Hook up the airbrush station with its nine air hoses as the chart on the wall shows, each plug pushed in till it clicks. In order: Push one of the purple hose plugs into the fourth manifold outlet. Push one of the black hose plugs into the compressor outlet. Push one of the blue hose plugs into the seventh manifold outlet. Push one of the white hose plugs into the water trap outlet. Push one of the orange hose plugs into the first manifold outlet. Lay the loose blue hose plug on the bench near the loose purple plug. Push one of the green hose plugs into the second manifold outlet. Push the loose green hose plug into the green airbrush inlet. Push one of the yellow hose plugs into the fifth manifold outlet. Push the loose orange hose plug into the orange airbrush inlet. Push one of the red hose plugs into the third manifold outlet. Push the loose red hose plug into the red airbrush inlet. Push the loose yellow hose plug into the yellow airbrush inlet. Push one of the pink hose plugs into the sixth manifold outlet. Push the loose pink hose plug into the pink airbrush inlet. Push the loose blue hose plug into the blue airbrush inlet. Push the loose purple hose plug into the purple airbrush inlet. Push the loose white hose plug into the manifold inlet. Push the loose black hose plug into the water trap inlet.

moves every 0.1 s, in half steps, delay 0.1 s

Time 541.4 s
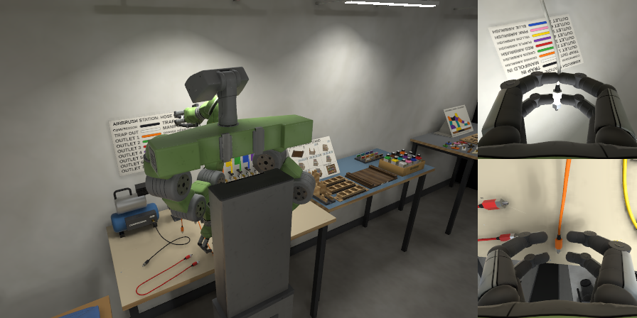C523 R461737526499600499579502562025t519479631i518521631m482521631r482479631e533669499 L431587565428540557430466437000t518508631i518494631m482489629r482511629e468637512

hold
hold
hold
hold
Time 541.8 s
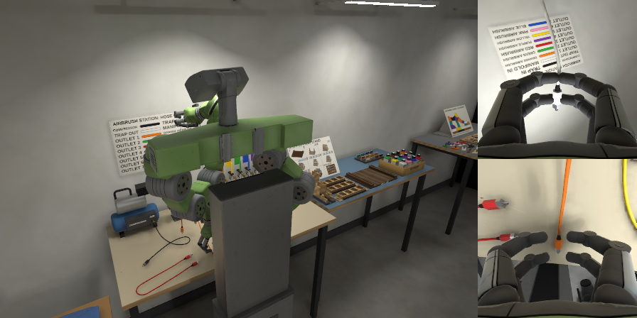C523 R461737526499600499579502562025t519479631i518521631m482521631r482479631e533669499 L431587565428540557430466437000t518508631i518494631m482489629r482511629e468637512

hold
hold
hold
hold
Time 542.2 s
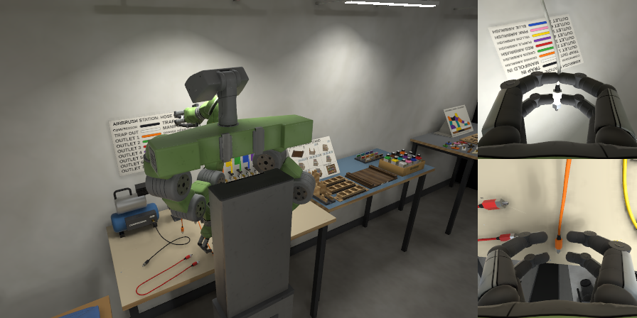C523 R461737526499600499579502562025t519479631i518521631m482521631r482479631e533669499 L431587565428540557430466437000t518508631i518494631m482489629r482511629e468637511

hold
hold
hold
hold
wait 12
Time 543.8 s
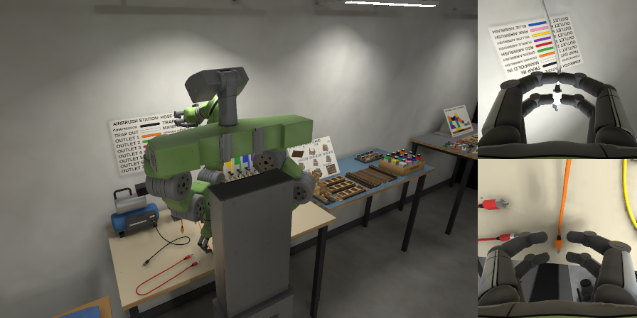C523 R461737526499600499579502562025t519479631i518521631m482521631r482479631e533669499 L431587565428540557430466437000t518508631i518494631m482489629r482511629e468637511

hold
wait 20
R500508500502502500500
R502518502504506502500
R502528502504506502500
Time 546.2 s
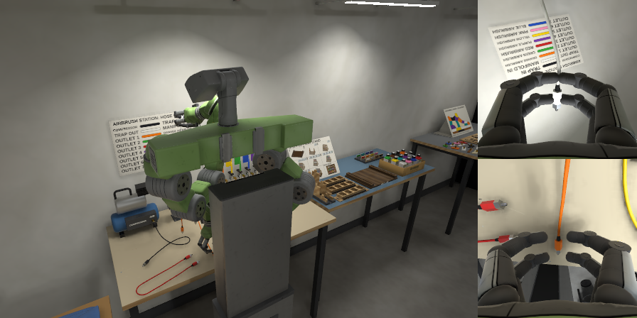C523 R461739526499600500579501561025t519479631i518521631m482521631r482479631e533669499 L431587565428540557430466437000t518508631i518494631m482489629r482511629e468637512

R502534500504506502500
R500534500
R502530498t500502500i500497500m500497500r500503500
R500520498t500504500i500495500m500495500r500505500
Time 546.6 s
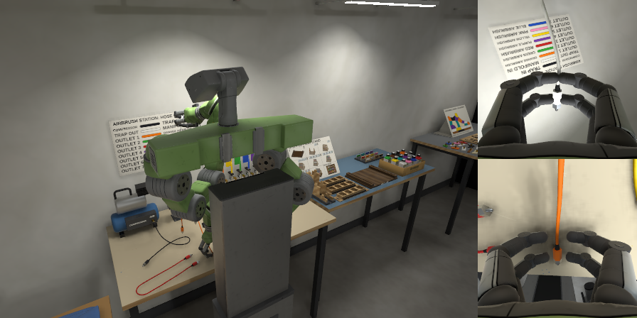C523 R461746527498600501581501558025t519479631i518521631m482521631r482479631e534672499 L431587565428540557430466437000t518508631i518494631m482489629r482511629e468637512

R500510498t500504500i500495500m500495500r500505500
R500504498t500504500i500495500m500495500r500505500
Rt500503500i500495500m500495500r500505500
Rt500503500i500495500m500495500r500505500
